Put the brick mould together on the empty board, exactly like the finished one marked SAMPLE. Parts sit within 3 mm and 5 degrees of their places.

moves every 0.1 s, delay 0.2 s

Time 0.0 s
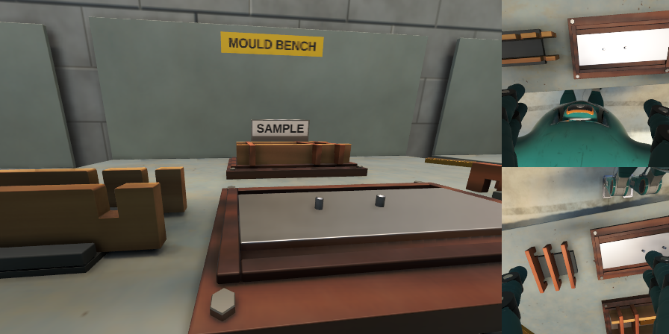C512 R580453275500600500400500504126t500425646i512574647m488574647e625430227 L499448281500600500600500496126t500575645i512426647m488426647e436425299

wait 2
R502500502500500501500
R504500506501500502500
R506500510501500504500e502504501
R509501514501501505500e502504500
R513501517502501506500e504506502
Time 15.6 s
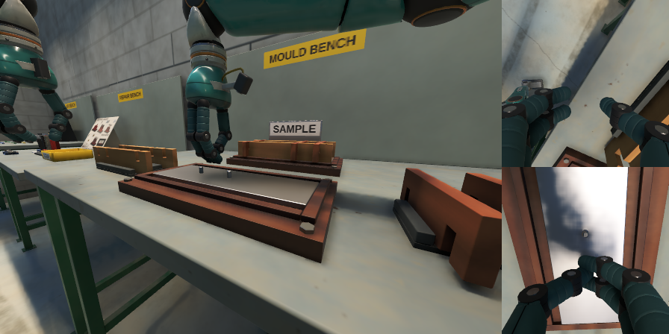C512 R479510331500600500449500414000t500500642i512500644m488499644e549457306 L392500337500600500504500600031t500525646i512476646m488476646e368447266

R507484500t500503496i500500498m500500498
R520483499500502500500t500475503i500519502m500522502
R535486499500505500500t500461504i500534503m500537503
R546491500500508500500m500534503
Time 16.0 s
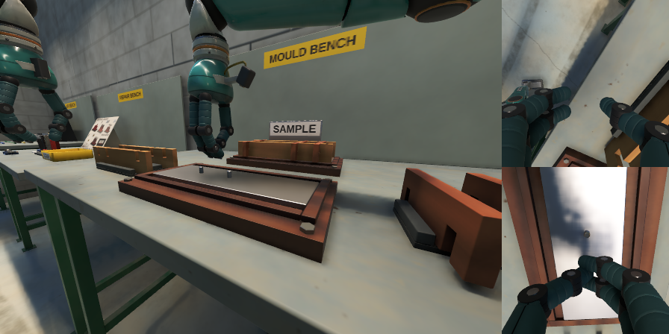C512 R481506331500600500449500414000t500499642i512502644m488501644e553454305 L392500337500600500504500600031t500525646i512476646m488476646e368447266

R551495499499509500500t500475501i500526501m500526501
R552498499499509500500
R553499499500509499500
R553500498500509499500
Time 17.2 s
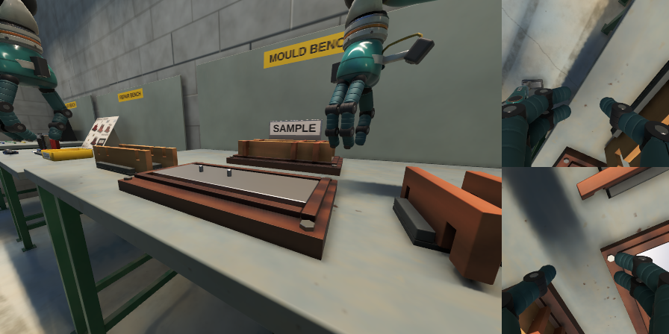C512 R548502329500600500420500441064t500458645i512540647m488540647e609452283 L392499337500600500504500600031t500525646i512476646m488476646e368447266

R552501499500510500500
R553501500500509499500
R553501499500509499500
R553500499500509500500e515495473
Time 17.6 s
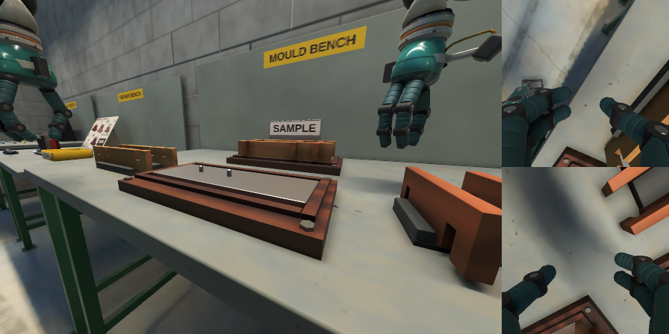C512 R571502328499600500412499453064t500458645i512540647m488540647e620452270 L392499337500600500504500600031t500525646i512476646m488476646e368447266

R553500498500509500500e513494475
R553500499500510499500
R553501500500510499500
R553503499500509500500
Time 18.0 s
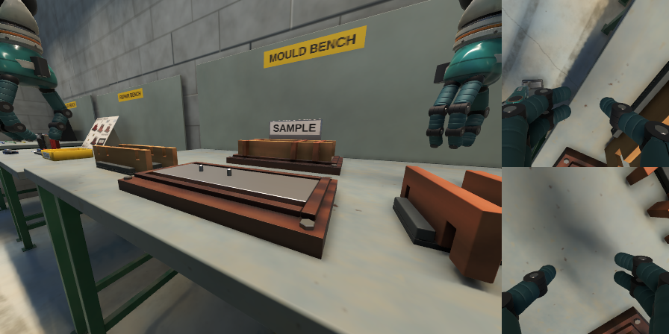C512 R594503327499600500406499466065t500458645i512540647m488540647e626451259 L392500337500600500504500600031t500525646i512476646m488476646e368447266

R553500499500509500500
R553501499500509499500
R552504498500509499500
R552506498500510499500
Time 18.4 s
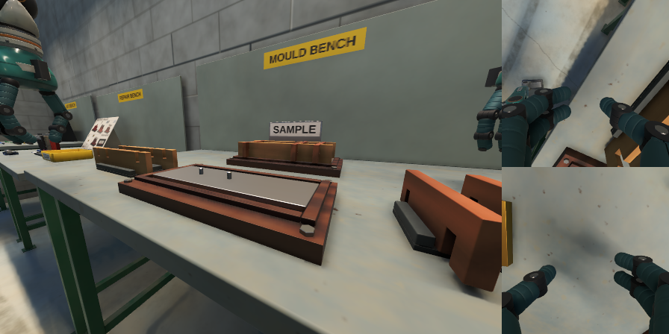C512 R615503327499600500403499478065t500458645i512540647m488540647e628452254 L392501337500600500504500600031t500525646i512476646m488476646e368447266

R551508498500510499500
R545511499500508499500
R537512499500506499500
R526509500501505500500
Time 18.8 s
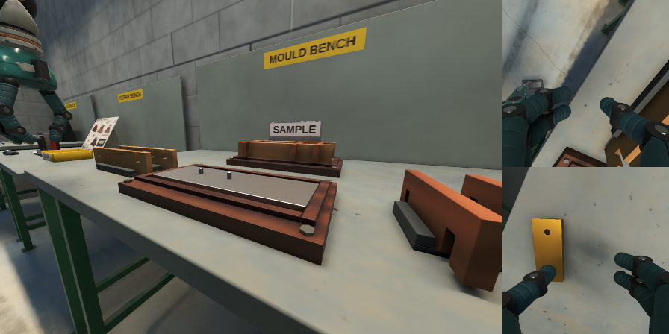C512 R640506326499600500400499494065t500458645i512540647m488540647e629453253 L392501337500600500504500600031t500525646i512476646m488476646e368447266

R516506500501503500500
R508503500500501499500
hold
hold
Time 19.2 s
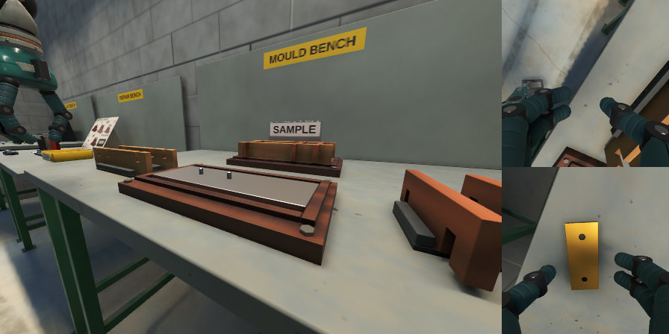C512 R650510326499600500400499500065t500458645i512540647m488540647e629455254 L392501337500600500504500600031t500525646i512476646m488476646e368447266

hold
R500509502500501500500
R499518504
R499523504
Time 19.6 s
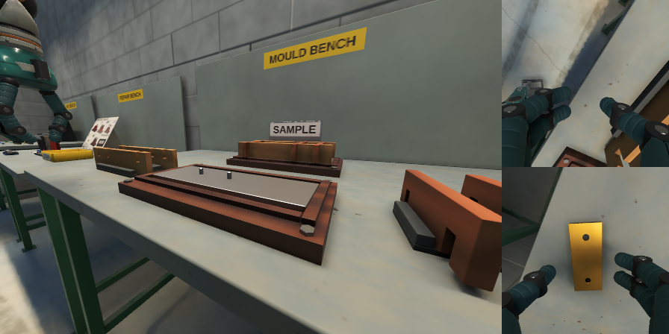C512 R650510326500600500400500500065t500458645i512540647m488540647e629455254 L392501337500600500504500600031t500525646i512476646m488476646e368447266

R499522503e499503502
R499519501
R500513501
hold
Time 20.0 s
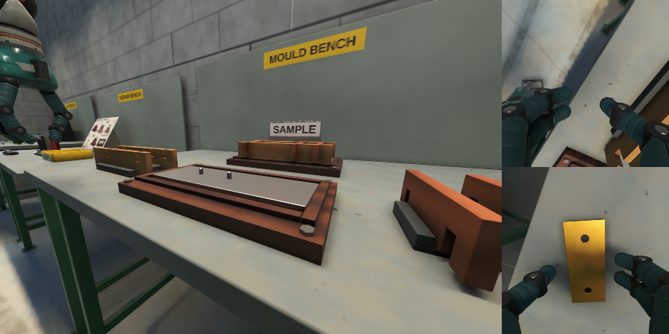C512 R650519327500600499400500501065t500458645i512540647m488540647e628457256 L392501337500600500504500600031t500525646i512476646m488476646e368447266

R500502500
hold
hold
Rt500505500i500495500m500495500
hold
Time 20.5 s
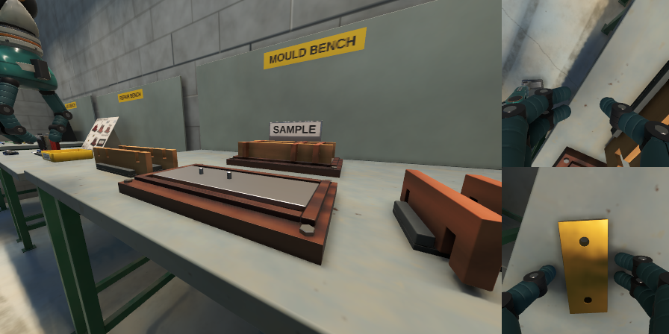C512 R650523327500600500400500500064t500458645i512540647m488540647e628458256 L392501337500600500504500600031t500525646i512476646m488476646e368447266

Rt500505500i500495500
Rt500505500i500495500m500495500
Rt500505500i500495500m500495500
Rt500505500i500495500m500495500
Rt500505500i500495500m500494500
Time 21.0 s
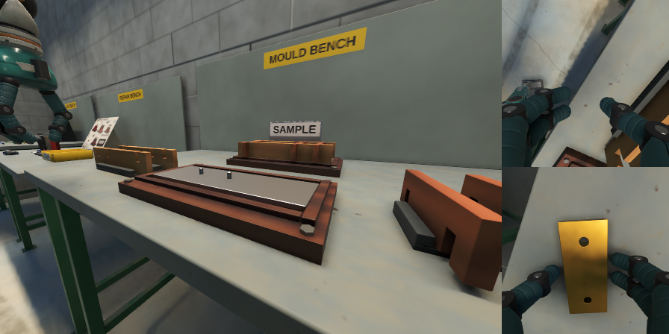C512 R650522327500600500400500500055t500463646i512535647m488536647e628458256 L392501337500600500504500600031t500525646i512476646m488476646e368447266

Rt500505500i500495500m500494500
Rt500505500i500495500m500494500
Rt500501500i500499500m500499500
Rt500512496i500490497m500490497
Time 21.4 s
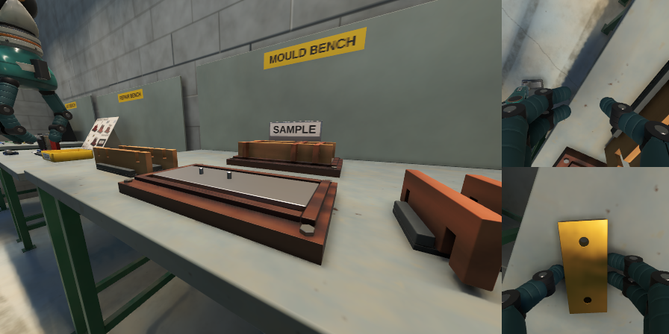C512 R650522327500600500400500500044t500469646i512530647m488530647e629458256 L392501337500600500504500600031t500525646i512476646m488476646e368447266

Rt500524491i500481494m500481494
Rt500533486i500474491m500474491
Rt500531487
Rt500531487i500474492m500474492
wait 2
R500499500
R500498500
R500497500
R500494500
R500490500
R500485500
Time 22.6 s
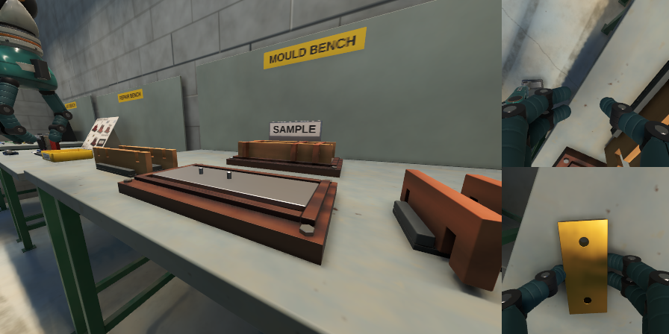C512 R650522327500600499400500500039t500472645i512528647m488529647e628458256 L392501337500600500504500600031t500525646i512476646m488476646e368447266

R500482500
R500478500
R500477500
R499481499
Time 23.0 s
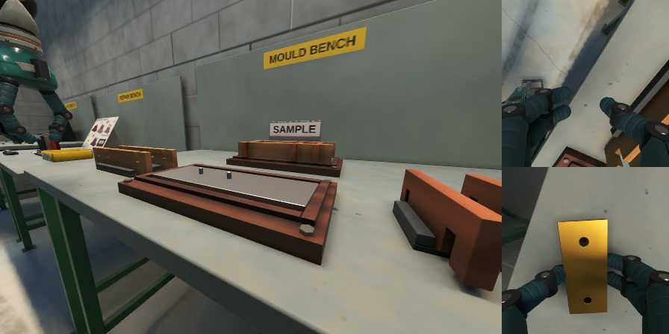C512 R650517327500600500400500500039t500472645i512528647m488529647e628457256 L392500337500600500504500600031t500525646i512476646m488476646e368447266

R499486499
R499490500
hold
hold
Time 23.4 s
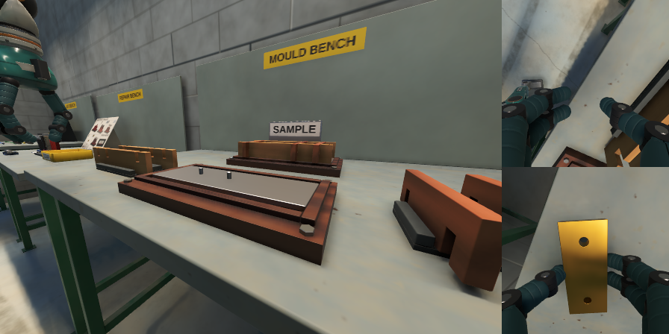C512 R650510327500600500400500501039t500472645i512528647m488528647e628455256 L392500337500600500504500600031t500525646i512476646m488476646e368447266

hold
R492496500500499500500
R482494500500497500500
R470491500501494500500
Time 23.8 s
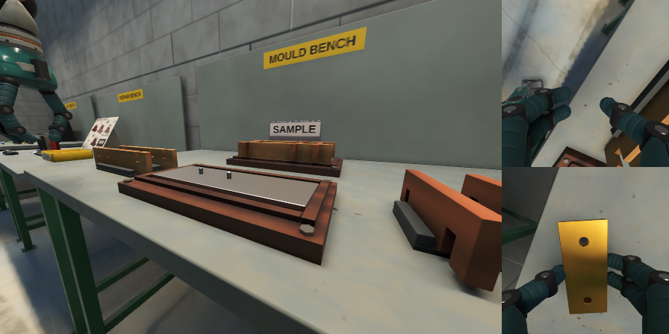C512 R650509327500600500400500500039t500472645i512528647m488528647e628455256 L392501337500600500504500600031t500525646i512476646m488476646e368447266

R460490500501493500500
R452490500500492500500
R446492500499490500500
R444494500500490500500
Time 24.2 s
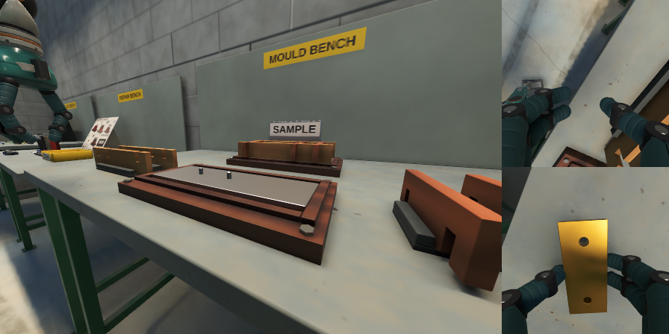C512 R632506328500600500401500490039t500472645i512528647m488528647e629453253 L392500337500600500504500600031t500525646i512476646m488476646e368447266

R444495500500490500500
R444496500500490501500e494498512
R443497501500490501500e493498515
R443498501500490501500e491501520
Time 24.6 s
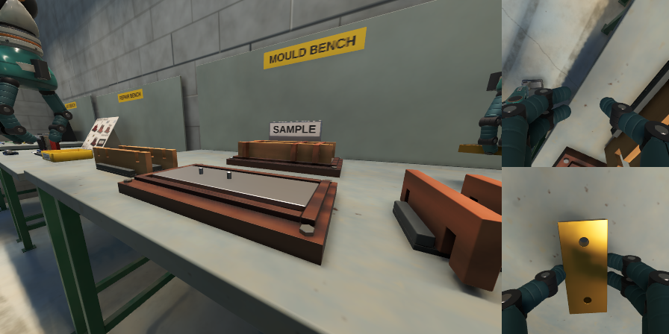C512 R608504328501600500403501475039t500472645i512528647m488528647e627451256 L392500337500600500504500600031t500525646i512476646m488476646e368447266

R444498501500490501500e489501523
R444501500499490500500e487503525
R444497501500490500500e484501527
R444499500500490500500e482504529
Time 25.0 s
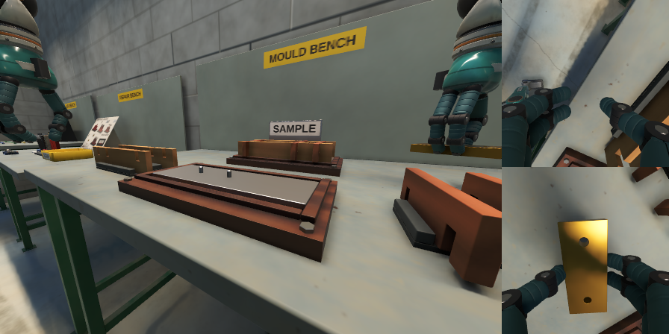C512 R586505328500600500407500462039t500472645i512528647m488529647e624452262 L392500337500600500504500600031t500525646i512476646m488476646e368447266

R444498500500490501500e479502529
R444499500500490501500e476501530
R444498500500490500500e471502531
R444496501500490500500e468500531
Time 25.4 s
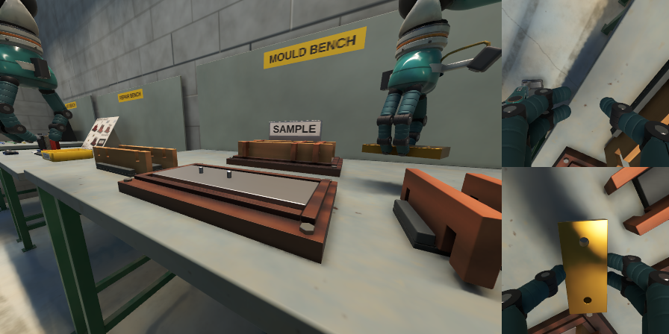C512 R562505329500600500414500448039t500472645i512528647m488529647e616453275 L392500337500600500504500600031t500525646i512476646m488476646e368447266

R445499500499490500500e465501530
R444498501500490501500e463501528
R444498500500490501500e460501526
R445498500500490500500e457501524
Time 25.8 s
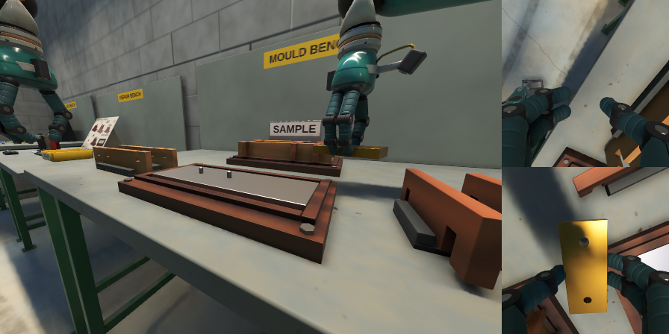C512 R538505329501600500423500436039t500472645i512528647m488529647e602454289 L392500337500600500504500600031t500525646i512476646m488476646e368447266

R444497501501490500500e454498521
R444498500500490501500e453499518
R444497500500489501500e450499515
R445499500500489500500e450500511
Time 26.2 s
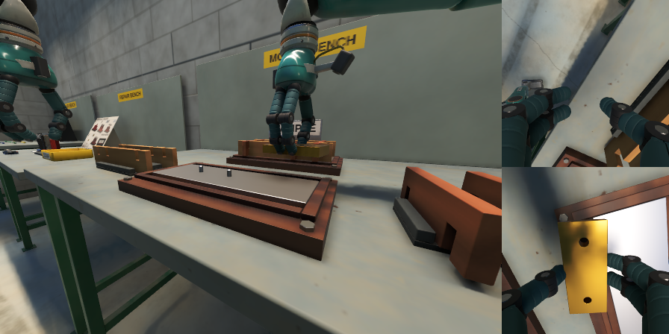C512 R513505330501600500434500425039t500472645i512528647m488529647e584454300 L392500337500600500504500600031t500525646i512476646m488476646e368447266

R446501501501490500500e449500508
R452506500500492500500e455503504
R460507500500494501500e463504502
R474507501e477503500
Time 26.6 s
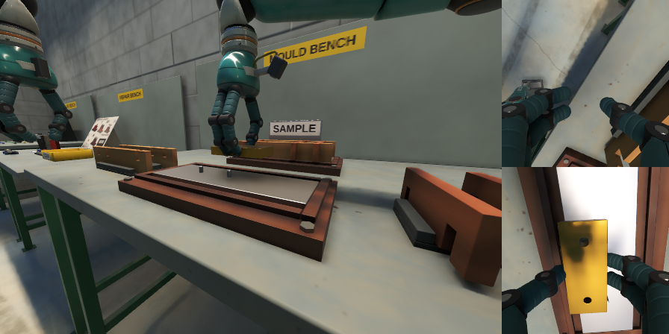C512 R489506330501600500446500416039t500472645i512528647m488529647e561454305 L392500337500600500504500600031t500525646i512476646m488476646e368447266

R488512500
R495503500
hold
hold
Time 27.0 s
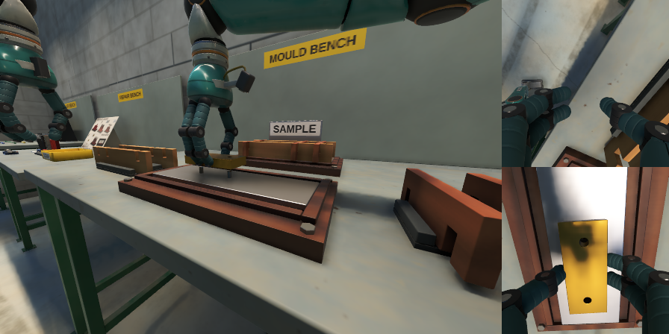C512 R479510330500600500449500414039t500472645i512528647m488529647e550457305 L392500337500600500504500600031t500525646i512476646m488476646e368447266

R501498500
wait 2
R501499500
R501500500499500501500
R500501500
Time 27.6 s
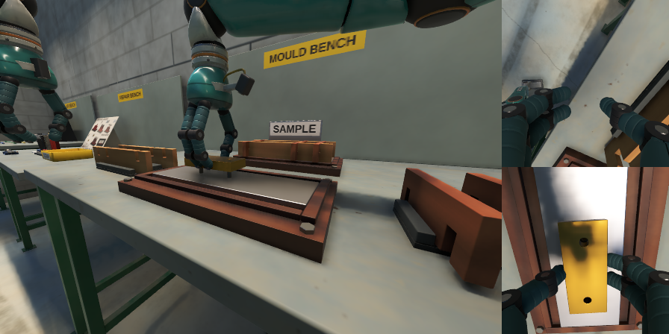C512 R479511330500600500449500414039t500472645i512528647m488529647e550457306 L392500337500600500504500600031t500525646i512476646m488476646e368447266

R500502500500500500500
R500503499
R500505499
R500505500
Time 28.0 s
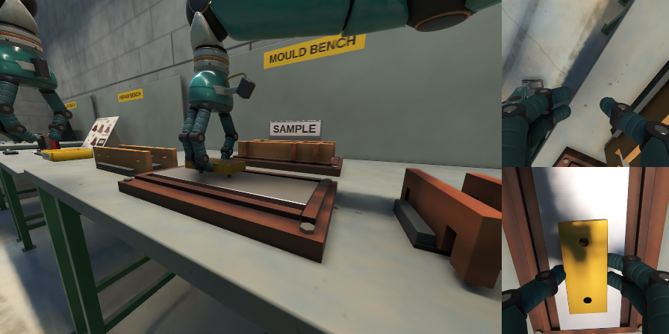C512 R480513330500600499449499414039t500472645i512528647m488529647e550458306 L392500337500600500504500600031t500525646i512476646m488476646e368447266

R500503500
R500502500
R500501500
hold
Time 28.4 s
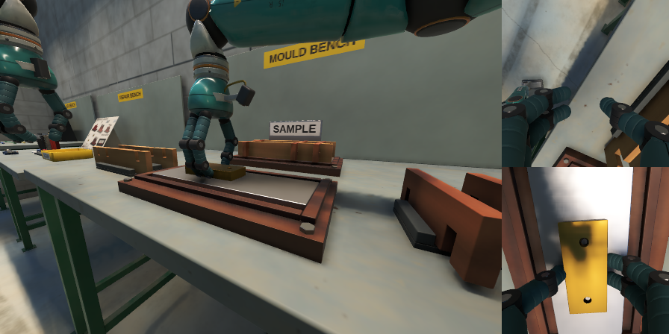C512 R479515330500600499449499414039t500472645i512528647m488529647e550459306 L392500337500600500504500600031t500525646i512476646m488476646e368447266

hold
R500501500t500516495i500486496m500486496
Rt500499500i500499500m500499500
R500500500t500498500i500501500m500501500
R500498500t500498500i500503500m500503500
R500490500t500497500i500504500m500504500
R501481500500498500500t500493500i500508500m500508500
R506472500500491500500t500490500i500509500m500509500
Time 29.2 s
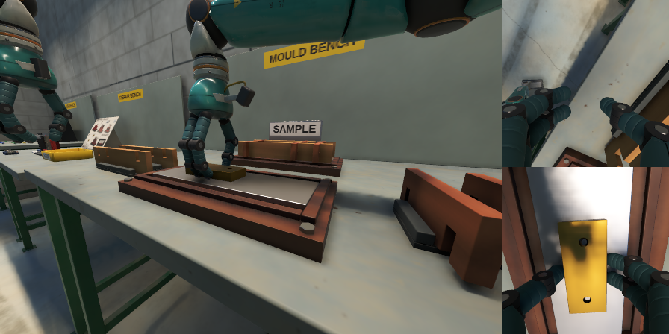C512 R479514330500600499449499414045t500469645i512531647m488531647e550460306 L392500337500600500504500600031t500525646i512476646m488476646e368447266

R513467499500483500500
R524471499500476500500
R533480499500472500500
R537489499500470500500
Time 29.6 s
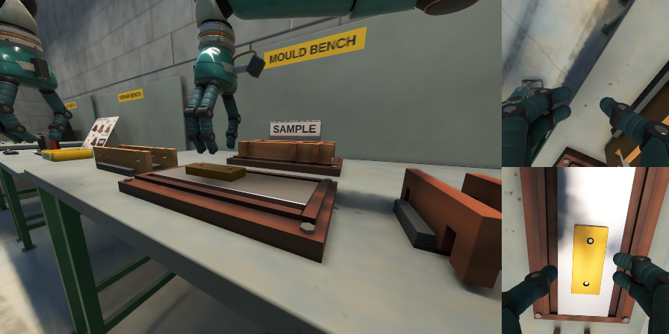C512 R483502330500600499466499406062t500460645i512539647m488539647e552454305 L392500337500600500504500600031t500525646i512476646m488476646e368447266

R538495499500469499500
R538498499500469499500
R539499499500470500500
R539500498500470500500
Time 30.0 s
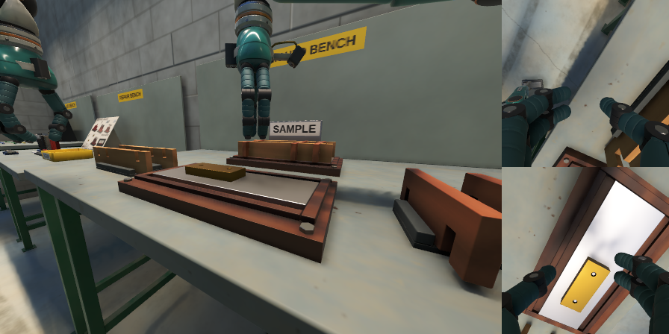C512 R500498329500600500511500401064t500459645i512540647m488540647e566452304 L392500337500600500504500600031t500525646i512476646m488476646e368447266

R539501498500469499500
R539500499500469499500
R540500499499470500500
R539500498499470500500
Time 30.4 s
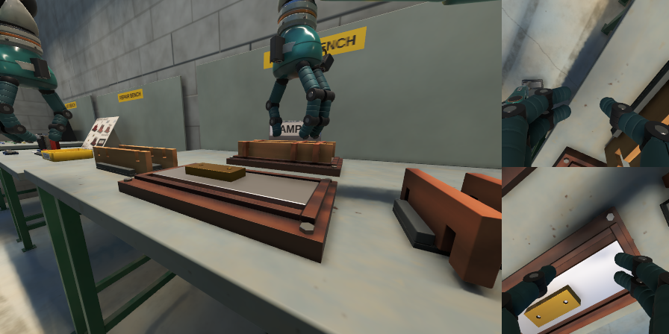C512 R519498329501600500559500419064t500459645i512540647m488540647e585455299 L392500337500600500504500600031t500525646i512476646m488476646e368447266

R539501498500469500500
R539501499500469500500
R539501499500470499500
R537503498500471499500
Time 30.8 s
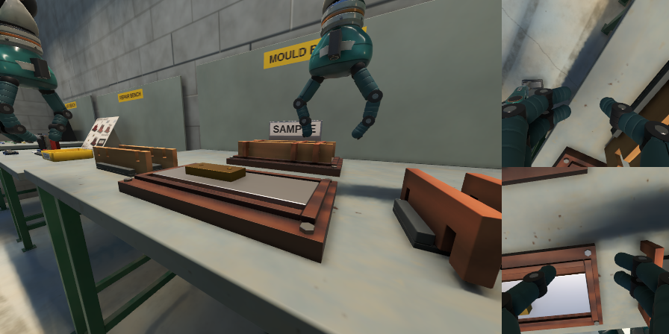C512 R534498328500600500586500449064t500459645i512540647m488540647e596456294 L392500337500600500504500600031t500525646i512476646m488476646e368447266

R534505499500473500500
R525507499500479500500
R515507499500486500500
R507504500
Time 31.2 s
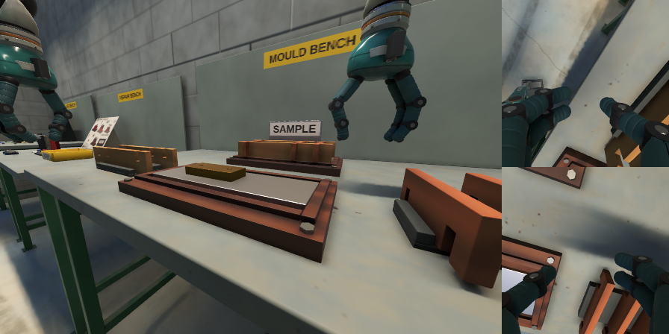C512 R549499327500600501599500487064t500459645i512540647m488540647e608458286 L392500337500600500504500600031t500525646i512476646m488476646e368447266

R502501500500498500500
hold
hold
hold
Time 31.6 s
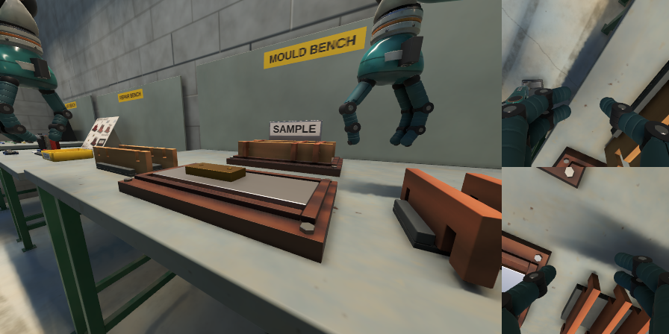C512 R552501327500600501600500497064t500459645i512540647m488540647e611459283 L392500337500600500504500600031t500525646i512476646m488476646e368447266

B500503497
B500507491
B500512484
B500518478
B500522473
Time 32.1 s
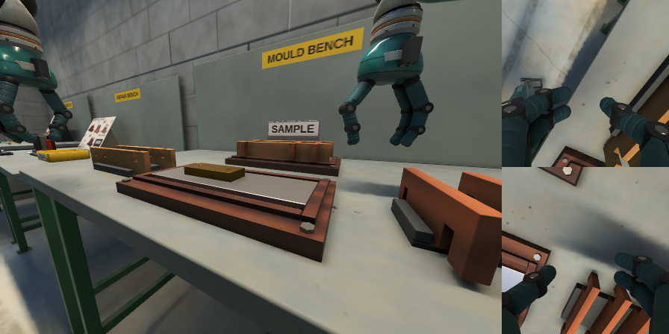C512 R552501327500600501600500497064t500459645i512540647m488540647e610459283 L392500337500600500504500600031t500525646i512476646m488476646e368447266

B500526468
B500529464
B500532460
B501534457
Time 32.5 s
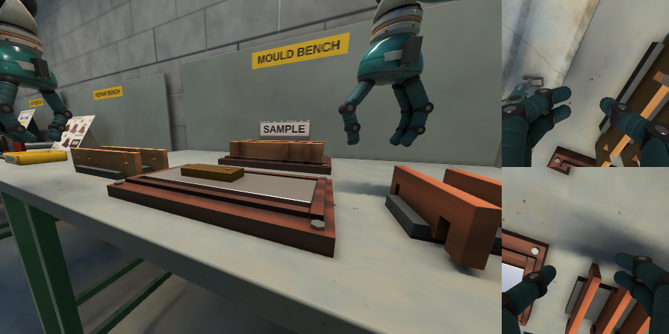C512 R552501327500600501600500497064t500459645i512540647m488540647e610459283 L392500337500600500504500600031t500525646i512476646m488476646e368447266

B501536455
B501537454
B500537455
B500536455
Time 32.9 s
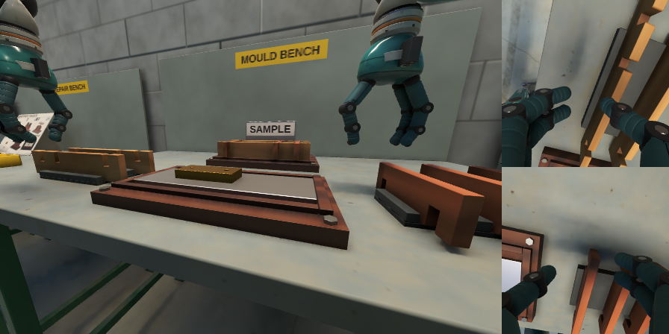C512 R552501327500600501600500497064t500459645i512540647m488540647e611459285 L392500337500600500504500600031t500525646i512476646m488476646e369447264

B501534457
B501532460
B500530463
B500526467
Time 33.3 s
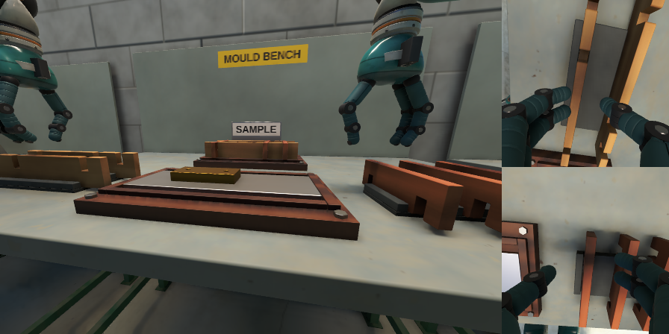C512 R552501327500600501600500497064t500459645i512540647m488540647e611459283 L392500337500600500504500600031t500525646i512476646m488476646e368447266

B500522472
B500518477
B500513483
B500508490
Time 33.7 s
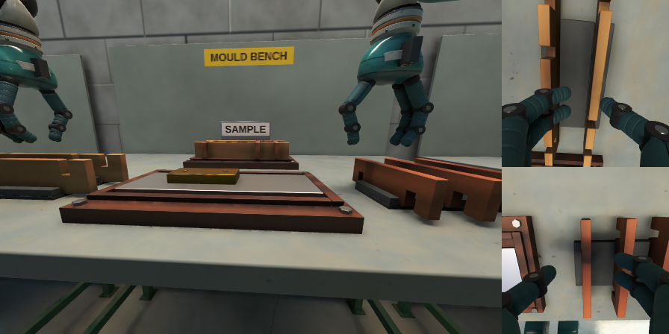C512 R552501327500600501600500497064t500459645i512540647m488540647e611459283 L392500337500600500504500600031t500525646i512476646m488476646e368447266

R501500500
hold
hold
hold
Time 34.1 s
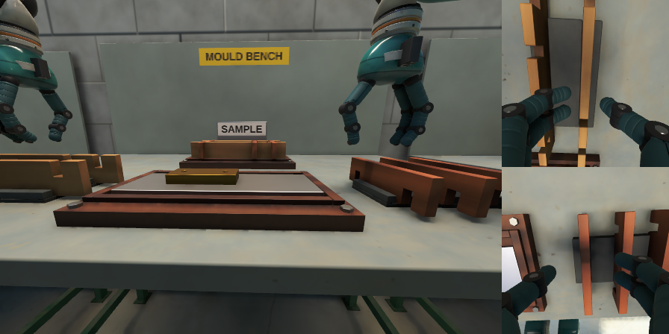C512 R552501327500600501600500497064t500459645i512540647m488540647e610459283 L392500337500600500504500600031t500525646i512476646m488476646e368447266

hold
Rt500504501i500496500m500496500 L500510500
Rt500512501i500488500m500488500 L501520501
Ri500488500 L500525501
